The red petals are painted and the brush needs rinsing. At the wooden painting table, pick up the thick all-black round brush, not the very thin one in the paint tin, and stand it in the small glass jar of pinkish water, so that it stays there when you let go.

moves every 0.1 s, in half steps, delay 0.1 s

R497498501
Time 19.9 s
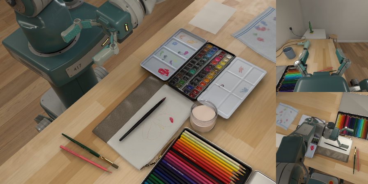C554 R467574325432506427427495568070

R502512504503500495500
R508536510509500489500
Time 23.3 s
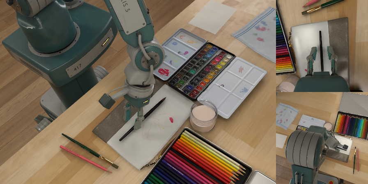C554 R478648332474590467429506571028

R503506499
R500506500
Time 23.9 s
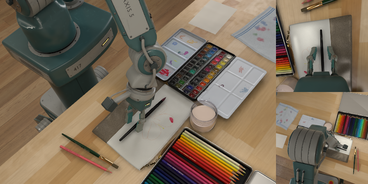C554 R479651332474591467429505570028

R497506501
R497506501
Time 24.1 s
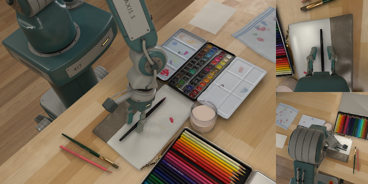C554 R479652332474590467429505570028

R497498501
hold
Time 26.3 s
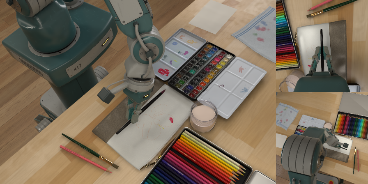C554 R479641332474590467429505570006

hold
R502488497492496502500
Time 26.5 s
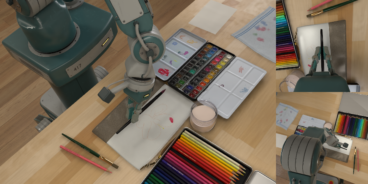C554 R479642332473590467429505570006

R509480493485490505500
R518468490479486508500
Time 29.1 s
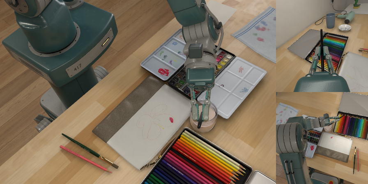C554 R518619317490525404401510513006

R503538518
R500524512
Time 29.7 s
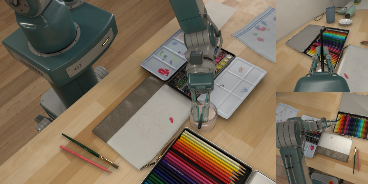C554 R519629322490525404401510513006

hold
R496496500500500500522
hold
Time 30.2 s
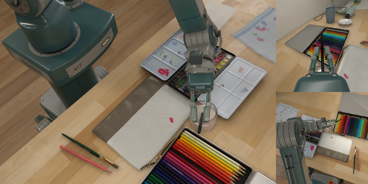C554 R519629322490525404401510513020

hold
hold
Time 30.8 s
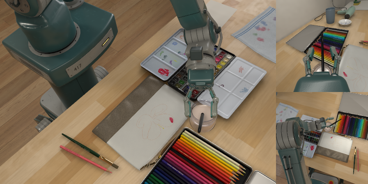C554 R519627324490525404401510513044

R501438557500500500500
R500434558
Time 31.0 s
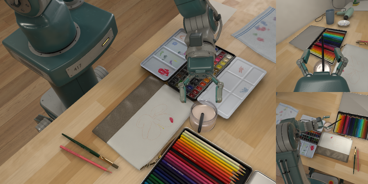C554 R520623328490526404401510513063

R500438551
R501450538
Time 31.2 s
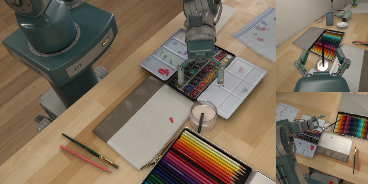C554 R520616335490526404401510513070

R498468522
hold
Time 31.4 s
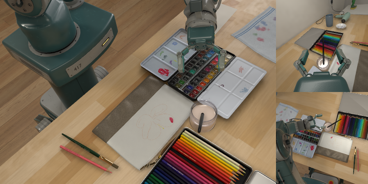C554 R521610340490526404401510513070

hold
hold
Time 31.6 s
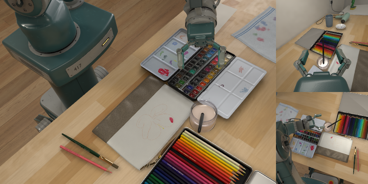C554 R520609341490526404401510513070

R498496499
hold
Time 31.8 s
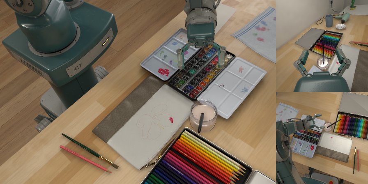C554 R521609341490526404401510513070

R498496499
hold
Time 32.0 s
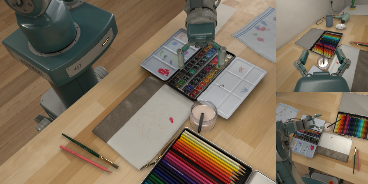C554 R521609341490526404401510513070

hold
hold
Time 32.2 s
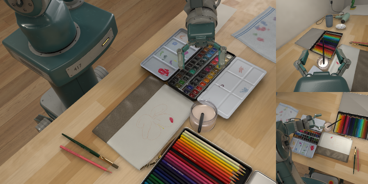C554 R521609340490526404401510513070

done
